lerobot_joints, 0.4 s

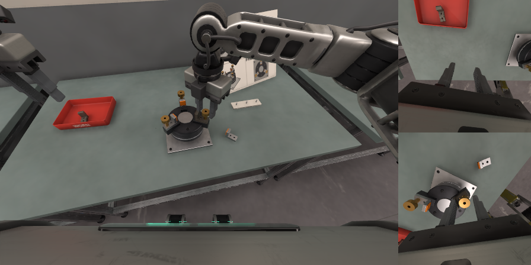R joints 88 19 -84 100 -91 96 -60, 403 -21 998, 0 -1 -100, -63 -78 1, 38. L joints 95 77 -75 111 -82 108 -146, 369 369 1083, 0 0 -100, -1 -100 0, 45. Torso joints 433. Base. Head 0 55. Camera 112 0 1295, 57 0 -82, 0 -100 0
{"right_j1.pos": 87.8, "right_j2.pos": 18.5, "right_j3.pos": -83.8, "right_j4.pos": 99.8, "right_j5.pos": -91.4, "right_j6.pos": 96.5, "right_j7.pos": -59.8, "right_grip.pos": 35, "left_j1.pos": 95.4, "left_j2.pos": 77.5, "left_j3.pos": -75.4, "left_j4.pos": 110.7, "left_j5.pos": -81.7, "left_j6.pos": 107.9, "left_j7.pos": -145.8, "left_grip.pos": 40, "t1.pos": 433.3, "forward.pos": 0.0, "left.pos": 0.0, "turn_left.pos": 0.0, "pan.pos": 0.0, "tilt.pos": 55.1}

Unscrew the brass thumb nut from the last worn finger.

{"right_j1.pos": 87.5, "right_j2.pos": 18.5, "right_j3.pos": -83.5, "right_j4.pos": 99.7, "right_j5.pos": -91.4, "right_j6.pos": 96.8, "right_j7.pos": -31.0, "right_grip.pos": 35, "left_j1.pos": 95.4, "left_j2.pos": 77.5, "left_j3.pos": -75.4, "left_j4.pos": 110.7, "left_j5.pos": -81.7, "left_j6.pos": 107.9, "left_j7.pos": -145.8, "left_grip.pos": 40, "t1.pos": 433.3, "forward.pos": -0.1, "left.pos": 0.0, "turn_left.pos": 0.0, "pan.pos": 0.0, "tilt.pos": 55.1}
